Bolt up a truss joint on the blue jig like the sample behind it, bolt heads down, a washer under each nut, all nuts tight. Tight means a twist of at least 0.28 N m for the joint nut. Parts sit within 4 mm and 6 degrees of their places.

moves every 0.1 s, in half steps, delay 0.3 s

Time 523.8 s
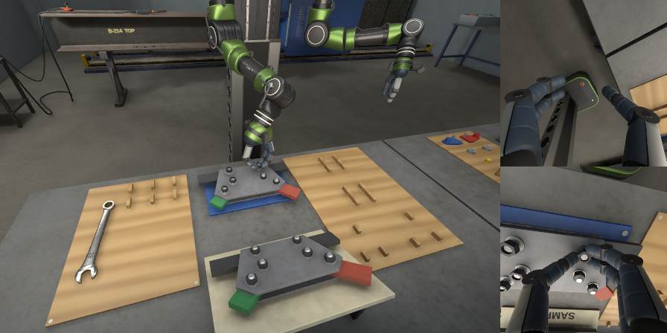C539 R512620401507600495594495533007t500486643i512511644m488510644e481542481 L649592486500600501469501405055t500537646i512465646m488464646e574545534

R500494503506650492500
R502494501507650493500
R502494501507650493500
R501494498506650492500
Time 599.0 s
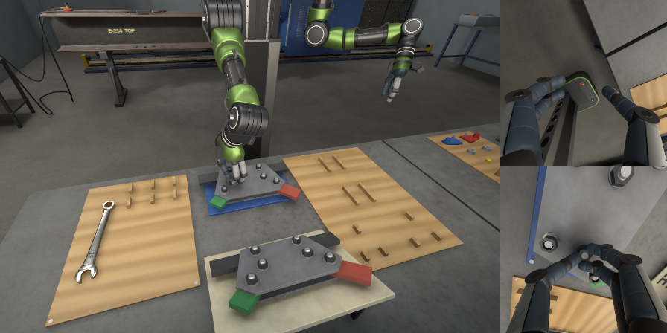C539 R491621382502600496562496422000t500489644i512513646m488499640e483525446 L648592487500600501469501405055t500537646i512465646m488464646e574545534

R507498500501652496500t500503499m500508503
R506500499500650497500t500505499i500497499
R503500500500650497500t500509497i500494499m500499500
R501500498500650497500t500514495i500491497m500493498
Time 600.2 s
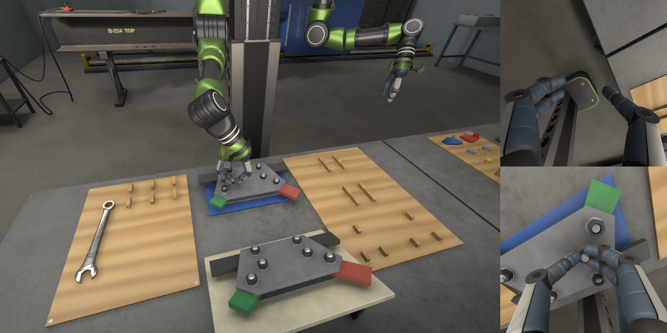C539 R493621382495600502402495521005t500488644i512509644m488511645e471538465 L649592487500600501469501405055t500537646i512465646m488464646e574545534

R500500497494586498500m500499500
Ri500498500
Rt500502500i500499500
Rt500501500
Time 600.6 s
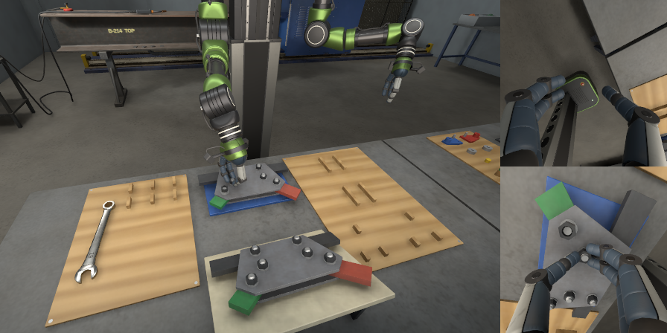C539 R492620381498600504443495582008t500487645i512512646m488512646e472542476 L649592487500600501469501405055t500537646i512465646m488464646e574545534

hold
Rm500499500
R500498503i500501500m500499500
R500494503500498500500t500496500i500503500m500503500
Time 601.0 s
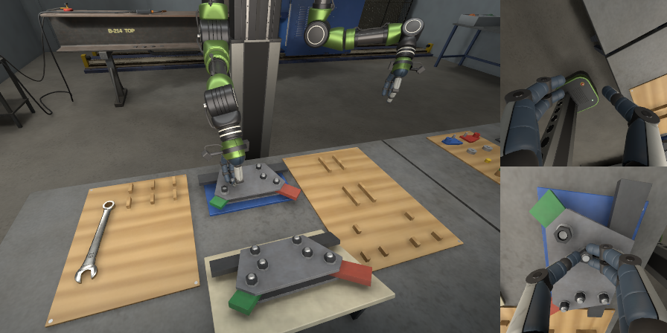C539 R492620381499600503454497589007t500488645i512512646m488513646e472542478 L649592487500600501469501405055t500537646i512465646m488464646e574545534

R500490503500486500500t500491501i500507501m500507500
R500490503502450501500t500489501i500509501m500509500
R499494504502412501500i500508500
R499498502500384500500
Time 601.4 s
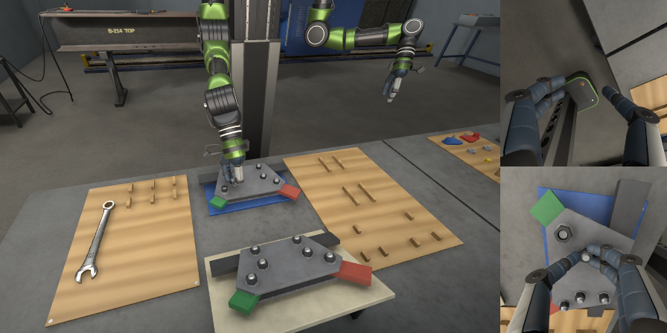C539 R492620381499600503453497588010t500486645i512514646m488514646e472542478 L649592487500600501469501405055t500537646i512465646m488464646e574545534

R500498500500368497500i500502500
R500498500500360497500
R500496500500358497500
R500496500500356497500i500499500
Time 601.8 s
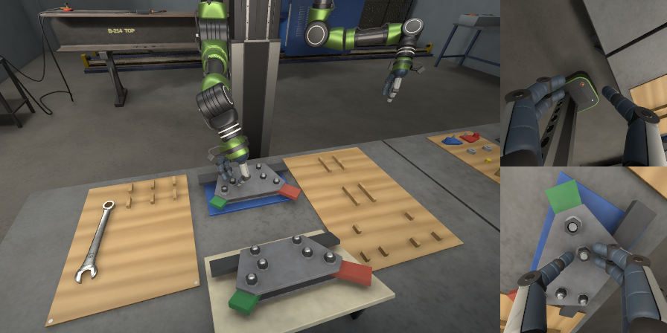C539 R492620382496600503419495559028t500477646i512523646m488522647e471541475 L649592487500600501469501405055t500537646i512465646m488464646e574545534

R500498503501356496500
R500496503502356497500
R500496503503356500500
R500496500501356498500
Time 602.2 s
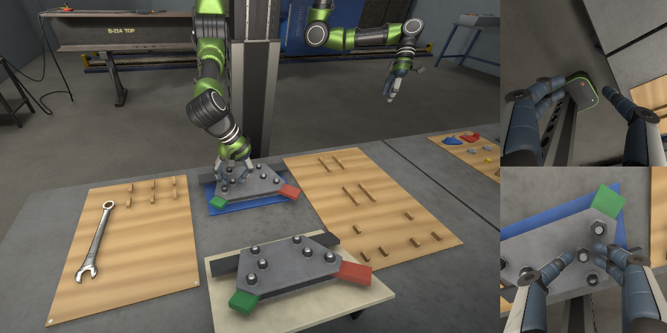C539 R492620382496600498403495476028t500477646i512522647m488522647e471535460 L649592487500600501469501405055t500537646i512465646m488464646e574545534

R500498497503356500500i500503501
R500500500504356501500i500505501
R499498502503356502500
R499496502502356501500i500501500m500504501
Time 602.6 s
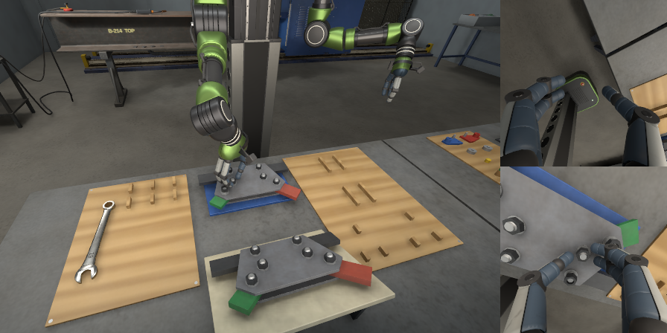C539 R492620382498600496440495420027t500476646i512519646m488522647e473530450 L649592487500600501469501405055t500537646i512465646m488464646e574545534

R499496502502356501500m500508502
R498498503500356503500m500508503
R498498503500356503500m500504501
R498498503500356503500m500500499
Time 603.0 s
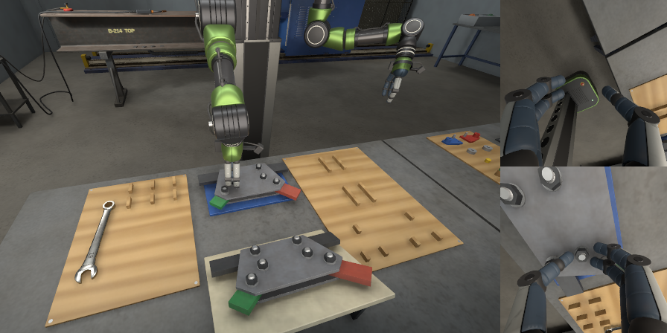C539 R492620382501600496514496401027t500476646i512523647m488518645e479522442 L649592487500600501469501405055t500537646i512465646m488464646e574545534

R498498503500356503500m500499499
R498496503500356503500m500499500
R496498502499356502500
R496498502499356502500
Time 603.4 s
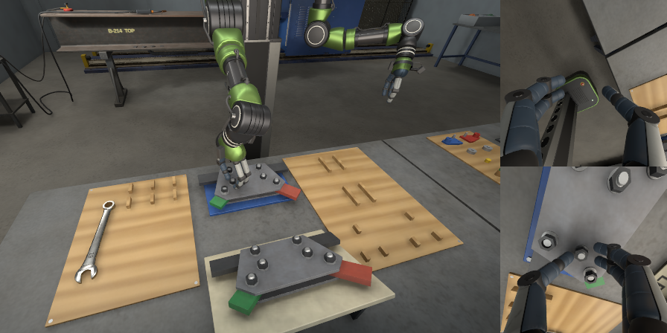C539 R492620381504600498580496440029t500476646i512523647m488523646e483526446 L649592486500600501469501405055t500537646i512465646m488464646e574545534

R496498502499356502500
R498498503496356502500
R498498503496362502500
R496500502496388502500
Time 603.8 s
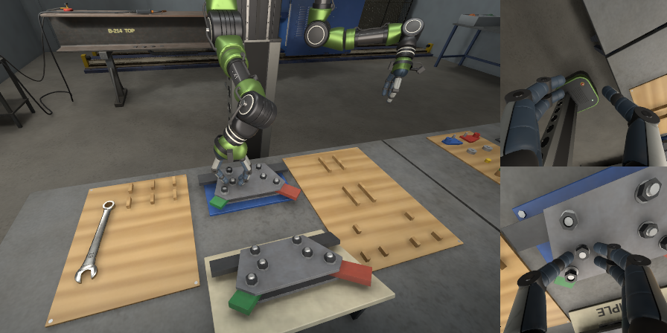C539 R492620381504600502599495514029t500476646i512523647m488523647e482534459 L649592487500600501469501405055t500537646i512465646m488464646e574545534

R497502500497418500500
R497502498497452500500
hold
R498502499
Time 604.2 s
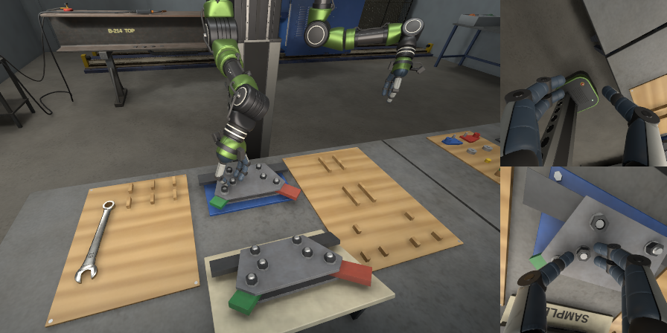C539 R492620382502600503563496578027t500478645i512523647m488523647e477540473 L649592487500600501469501405055t500537646i512465646m488464646e574545534

Rt500496501
hold
Rt500495501
R499502502500500497500t500501501i500496500m500495500
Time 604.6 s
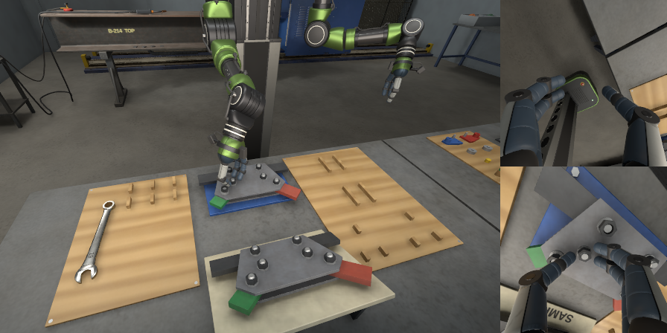C539 R492620382501600503554497584026t500480645i512523647m488523647e477541474 L649592487500600501469501405055t500537646i512465646m488464646e574545534

R499502502500496497500t500503501i500495500
R499502502500494497500t500504501i500495500m500494500
R500502503500498497500t500504500i500495500m500494500
R500500503500514497500t500501500i500498500m500499500
R501500506501552498500t500509497i500493498m500493498
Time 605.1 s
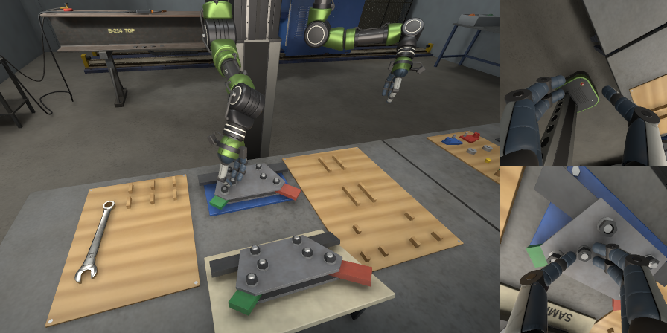C539 R492620381501600502553497584021t500481645i512520647m488519647e476541475 L649592487500600501469501405055t500537646i512465646m488464646e574545534

R499500504501594498500t500501500i500497500m500498500
R499500502500624500500t500506497i500495498m500495498
R499500502499640502500t500513494i500490496m500491496
R499500502500644503500t500515494i500490496m500489496
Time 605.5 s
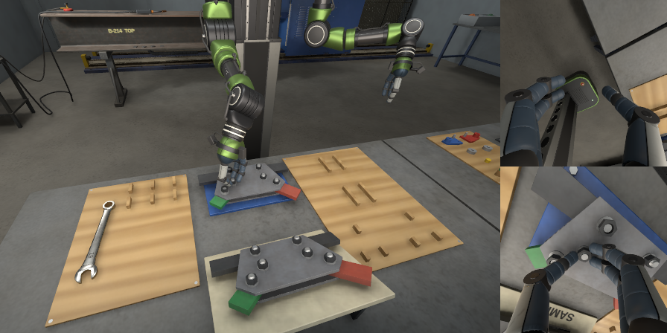C539 R492620382503600502564496577011t500486645i512515646m488513646e477540473 L649592487500600501469501405055t500537646i512465646m488464646e574545534

R500498503500646503500t500512495m500493497
R499498504502646501500t500513495m500492497
R499498504502648501500t500511496i500493498m500495498
R502498504503648500500t500509496i500495498m500496498
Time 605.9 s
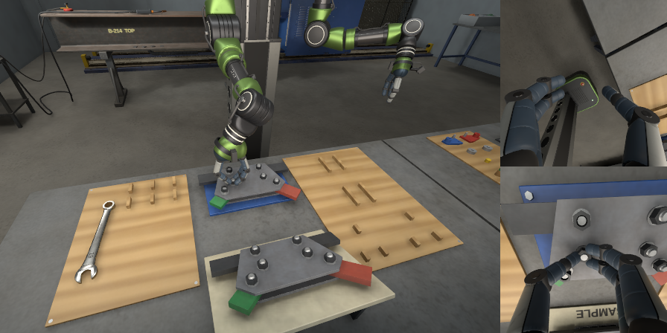C539 R492621382504600499599496513005t500488644i512512645m488509645e482534460 L649592486500600501469501405055t500537646i512465646m488464646e574545534

R502498504503648500500t500508498m500497499
R503498502503646500500t500506498i500497499m500498500
R502498501503646500500t500505499m500500501
R503498500501648498500t500504499i500500501m500501501
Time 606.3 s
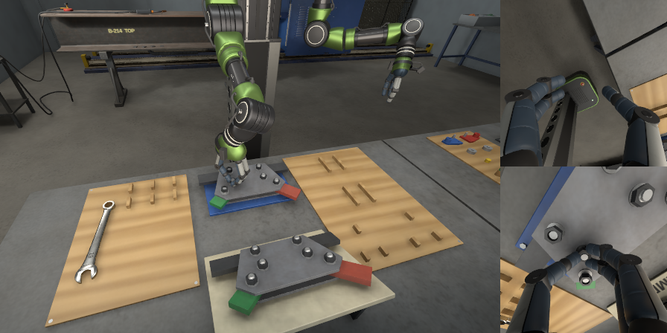C539 R492621382503600496584496446004t500488644i512512645m488508645e483528450 L648592487500600501469501405055t500537646i512465646m488464646e574545534

R501498498501648498500t500502500i500501501m500502501
R501500498500648497500i500502501
R501500498500648497500t500499500i500504501m500504501
R500500500500648497500t500501500m500502501
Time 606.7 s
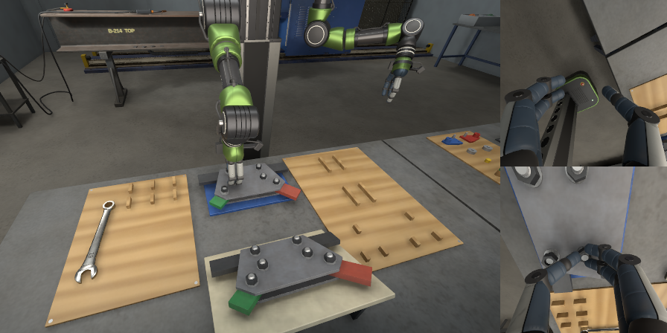C539 R492620382498600496510496401004t500487645i512510645m488508645e479522441 L649592487500600501469501405055t500537646i512465646m488464646e574545534

R500500500500648497500
R500500500498648496500i500499500
R499502502498648496500t500507498i500496499m500496498
R500502500497648498500t500506498i500497499
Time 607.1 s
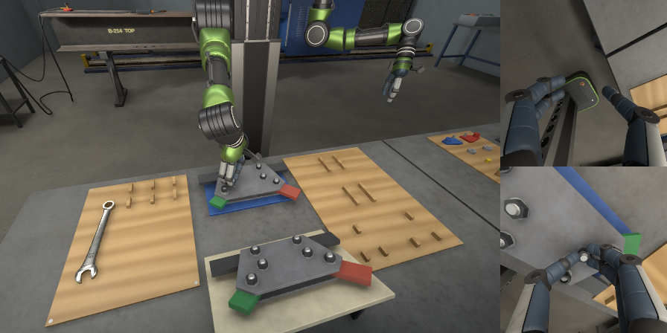C539 R492620382496600498436496424010t500486645i512514646m488512646e474529449 L649592487500600501469501405055t500537646i512465646m488464646e574545534

R498502499498648499500t500504499m500498499
R498500499498648499500t500500501i500502501m500501501
R497500500497648498500t500499501m500502501
R497500500496644499500
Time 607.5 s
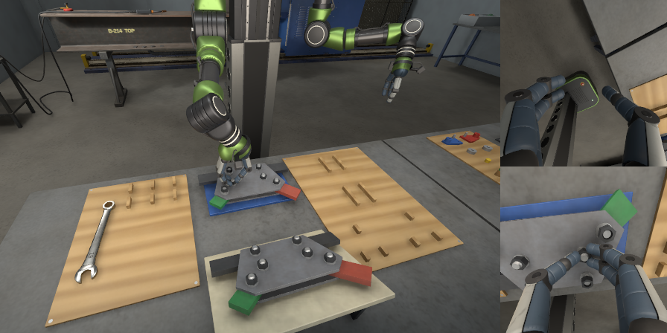C539 R493620382495600501400495493006t500488645i512512646m488510645e471537463 L649592487500600501469501405055t500537646i512465646m488464646e574545534

R497502500496636499500
R500502500496602499500t500502500m500499500
R501502498494562498500t500501500m500500499
Rt500502499m500499499
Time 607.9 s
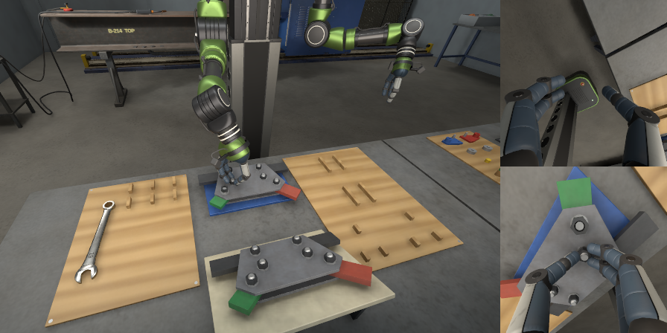C539 R492620382497600505420495559010t500486646i512514647m488512647e471541473 L649592487500600501469501405055t500537646i512465646m488464646e574545534

Rt500500499
R497500500
Ri500498499
Rt500502500i500497499m500498500
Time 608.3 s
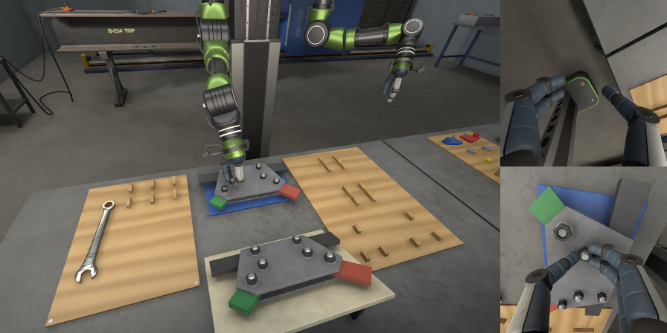C539 R493620381500600503454497588010t500487645i512515647m488513646e472542478 L649592487500600501469501405055t500537646i512465646m488464646e574545534

R498496503500498500500t500501500i500499499m500501500
R498492503502496501500t500496500i500504500m500505500
R498490503502468501500t500491501i500508501m500509501
R498492503502430501500t500491501i500509501m500509501
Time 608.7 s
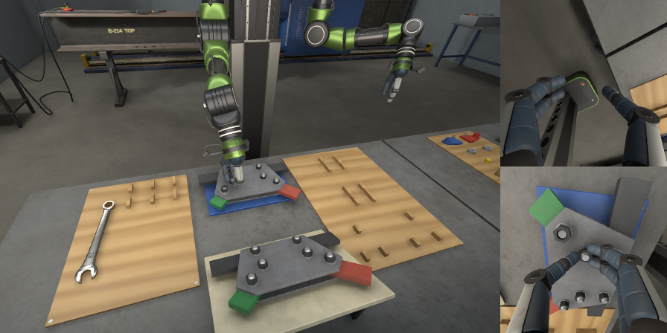C539 R492620381500600503454497589009t500487645i512513646m488512646e472542478 L649592487500600501469501405055t500537646i512465646m488464646e574545534

R499494502500396500500t500494500i500506500
R500496500500374497500t500497500i500503500m500503500
R503496500500364497500
R504496498500360497500
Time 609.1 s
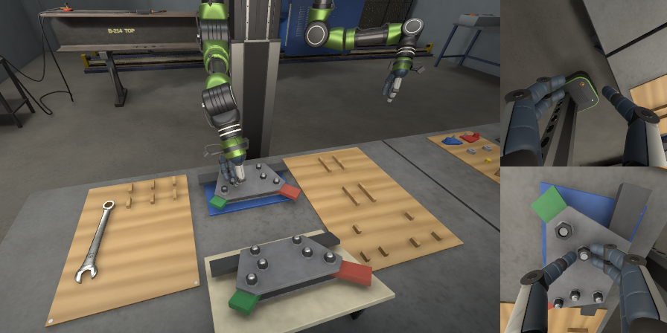C539 R492620382498600504436495577025t500478646i512520647m488520647e471542476 L649592487500600501469501405055t500537646i512465646m488464646e574545534

R503496500500358497500
R500498500500358497500
R502496501502356497500
R500496503502356497500
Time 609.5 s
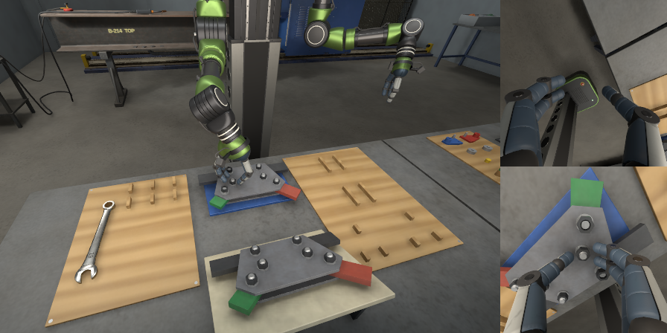C539 R492619382495600502403495524028t500477646i512522647m488522647e471539468 L649592487500600501469501405055t500537646i512465646m488464646e574545534

R500498503504372498500
R501500498501402498500
R500502500503436500500i500503501
Ri500504501
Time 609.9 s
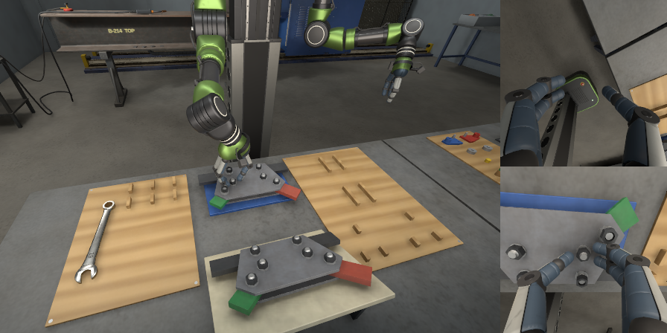C539 R492619382496600498419496441027t500477646i512520646m488522647e473530452 L649592487500600501469501405055t500537646i512465646m488464646e574545534

R499500502502484501500
hold
hold
hold
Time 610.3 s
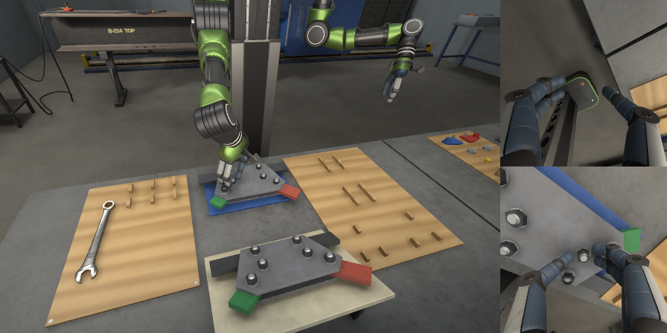C539 R493620382498600498445497417028t500477646i512522647m488522647e475527446 L649592486500600501469501405055t500537646i512465646m488464646e574545534

hold
R497500500498504499500t500505500i500495500m500495500
R496502502500508497500
R496502502500510497500t500505500i500495500m500495500
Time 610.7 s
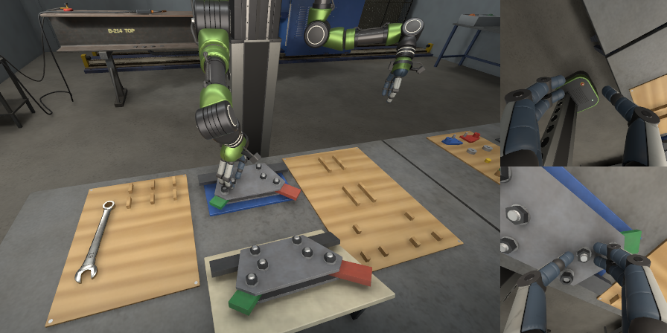C539 R493620382497600498446497416028t500477646i512523647m488522647e475526446 L649592487500600501469501405055t500537646i512465646m488464646e574545534

R498500503498516499500t500505500i500495500m500495500
R498500503500546500500t500505498i500496499m500496499
R498502503500580500500t500519492i500486495m500486495
R499500502500608500500t500524488i500483492m500482492
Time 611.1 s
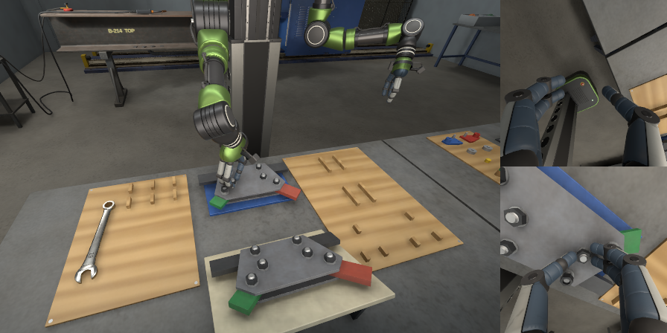C539 R492620382498600498442497418017t500482646i512517647m488517647e474527447 L649592487500600501469501405055t500537646i512465646m488464646e574545534

R497500500498624499500t500523487i500485493m500483492
R497498500498630499500t500521489i500488495m500484493
R497498500498632499500t500520490i500490496m500485493
R497498500500632497500t500523488i500489495m500482492
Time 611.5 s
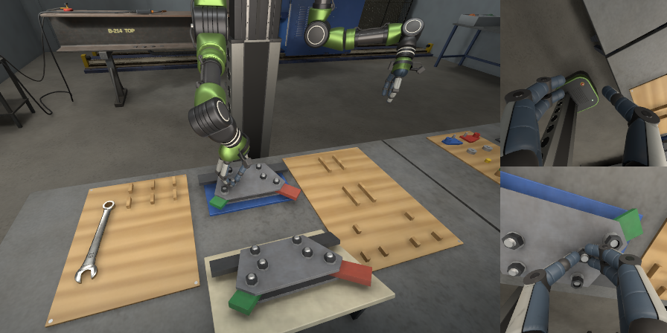C539 R493621382496600499411496455007t500486644i512509644m488513645e472533455 L649592487500600501469501405055t500537646i512465646m488464646e574545534

R496498502500632497500i500488495m500481491
R496498502498632499500m500480491
R496498505498626499500i500490495m500479490
R498498506497594498500t500521489i500501501m500477489
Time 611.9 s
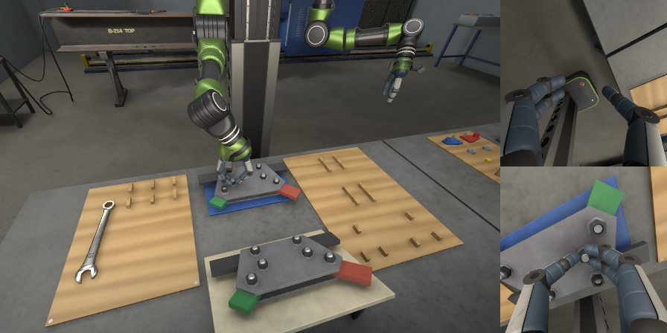C539 R493621381496600501403496524008t500486644i512508644m488514646e471539468 L649593487500600501469501405055t500537646i512465646m488464646e574545534

Rt500519491i500508504m500477489
Rt500518491i500510504
Rt500515493i500509504
Ri500497499m500481493
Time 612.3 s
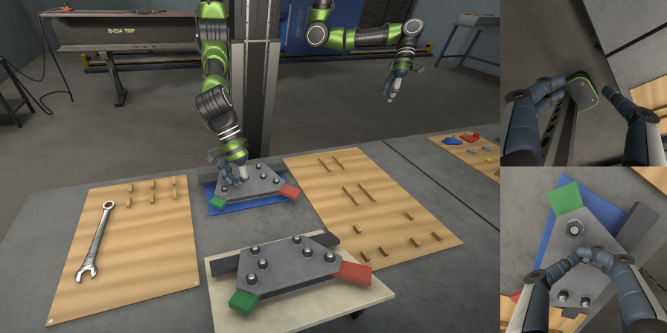C539 R492620381497600503429496570002t500489642i512499640m488517646e471541474 L649592486500600501469501405055t500537646i512465646m488464646e574545534

Rt500511495i500497499m500482493
Rt500508497i500498500m500487496
R498506506502498501500t500503499i500499500m500495499
R498504506t500499500i500501500m500501500
R496504505t500498500i500503500m500502500
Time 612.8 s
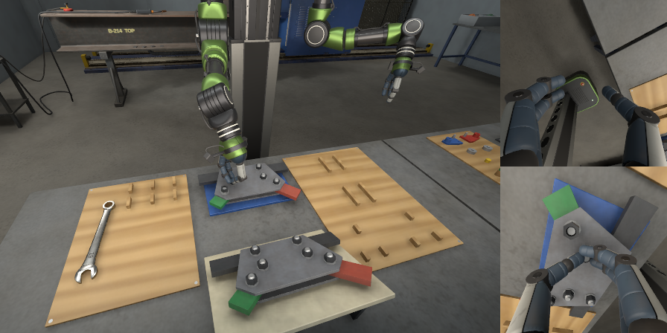C539 R492619381498600501433498574000t500493641i512502642m488516646e471542476 L648592487500600501469501405055t500537646i512465646m488464646e574545534

R496502505t500496500i500505500m500503499
R499498504t500495501i500506501m500504500
R499496504500498500500t500487503i500517504m500505500
Rt500484504i500521505m500503500
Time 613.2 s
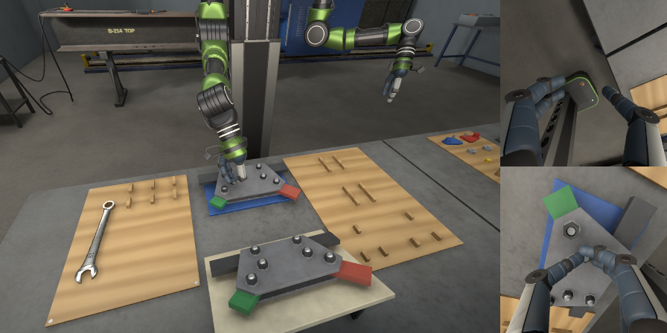C539 R492619381498600502433497574001t500492641i512503641m488519647e471542476 L649592487500600501469501405055t500537646i512465646m488464646e574545534

Ri500518504
Rt500495502i500507502
Ri500500501
hold
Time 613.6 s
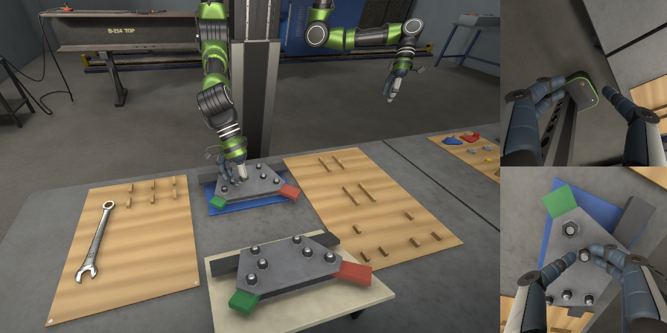C539 R492619381498600502432497573029t500476644i512523646m488523647e471542477 L649592487500600501469501405055t500537646i512465646m488464646e574545534

hold
R498480503500478500500
R496466505501456498500t500505499i500496499m500496499
R497464508501430498500t500501500i500499500m500499500
R497474508501414498500t500506498i500495499m500496499
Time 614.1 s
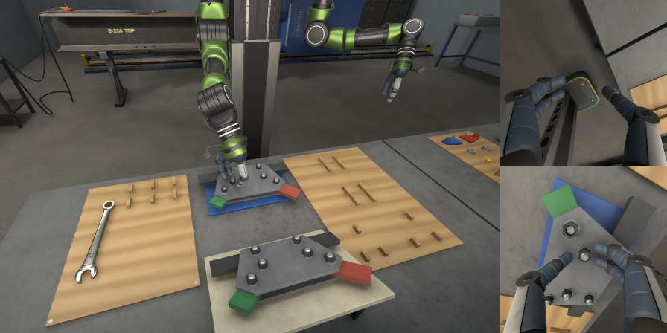C539 R492619381498600502432497573030t500475645i512523647m488523646e471542476 L649592487500600501469501405055t500537646i512465646m488464646e574545534

R497486508500404497500t500499500i500501500m500501500
R497490508500402497500t500498501
R497494508500400497500m500502501
R497494508501400498500
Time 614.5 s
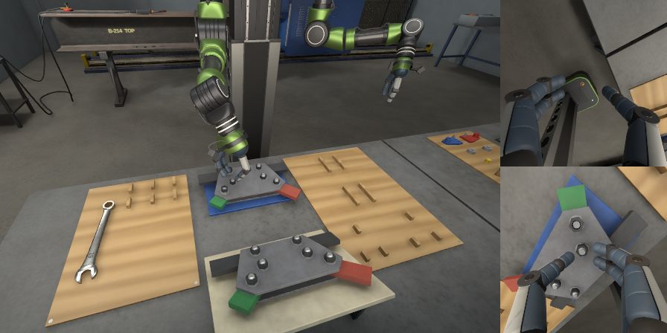C539 R492615382497600502413497549025t500478645i512521646m488521646e471541474 L649592487500600501469501405055t500537646i512465646m488464646e574545534

R496496509501400498500
R499496509501400498500
R499498509504400498500
R499498509503400500500
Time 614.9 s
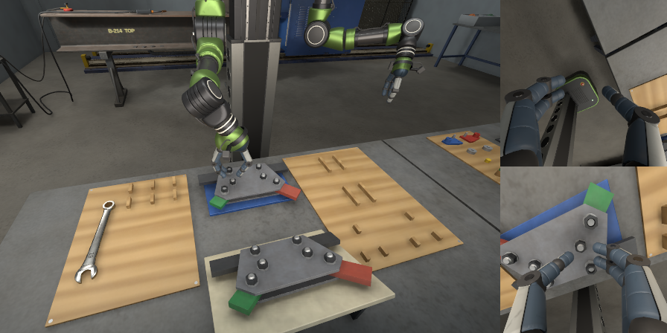C539 R491614383497600500400497497028t500477646i512522646m488522647e470539467 L649592486500600501469501405055t500537646i512465646m488464646e574545534

R499498512503400500500
R499496512503400500500
R499496512497400500500
R497496510492402501500
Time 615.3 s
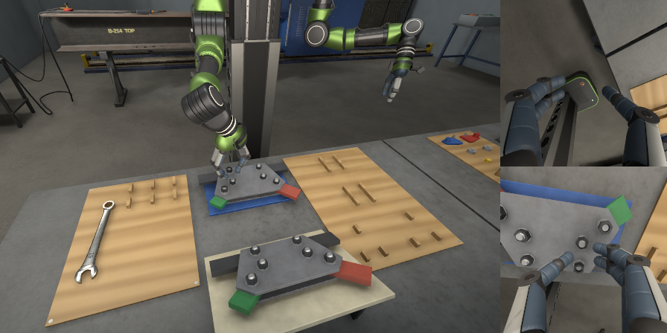C539 R491614384498600499420498439028t500476646i512522646m488522647e472533456 L649592487500600501469501405055t500537646i512465646m488464646e574545534

R498498513483402503500
R498498513478404504500
R498500513479402505500
R496500512484402508500
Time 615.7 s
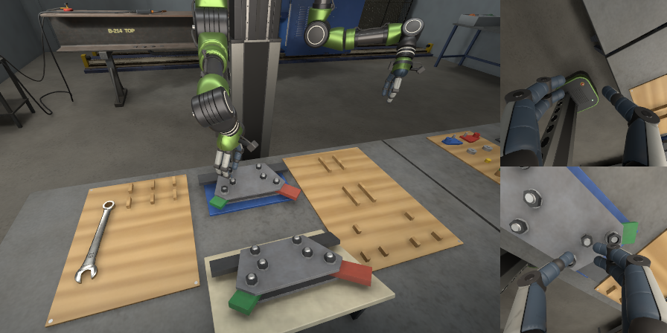C539 R490614386499600496464495407028t500476646i512522646m488522647e474532455 L649592486500600501469501405055t500537646i512465646m488464646e574545534

R497498510495402511500
R497498510503402512500
R500498507514402515500
R498498506521404515500
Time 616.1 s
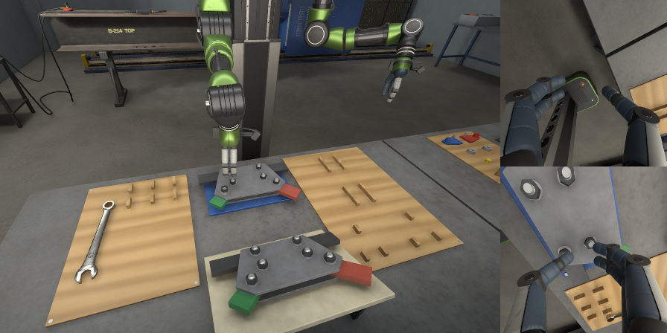C539 R490614387502599485509485402028t500476646i512522646m488522647e476535460 L649592487500600501469501405055t500537646i512465646m488464646e574545534

R498498506521404515500
R496498509517404510500
R497498510511402508500
R496498512505400506500
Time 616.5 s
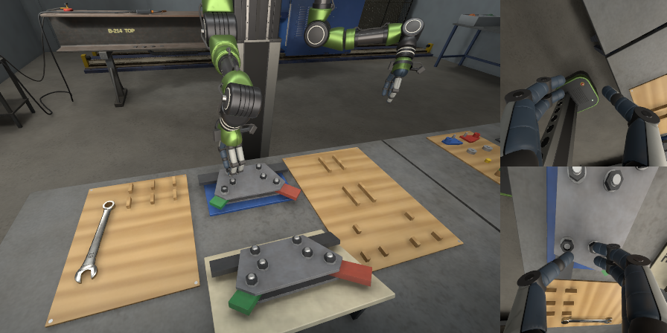C539 R490614388501600491559492420028t500476646i512522646m488522647e479535460 L649592487500600501469501405055t500537646i512465646m488464646e574545534

R496498512502400504500
R496498512500400503500
R497498510499400502500
R495498511499398502500
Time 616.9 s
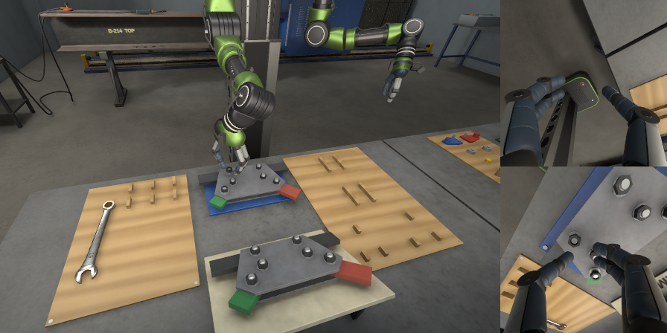C539 R490614389499600498592500461028t500476646i512522646m488522647e481536463 L649592486500600501469501405055t500537646i512465646m488464646e574545534

R495498511499398502500
R495498511497400500500
R496500509497400500500
R496500509497400500500
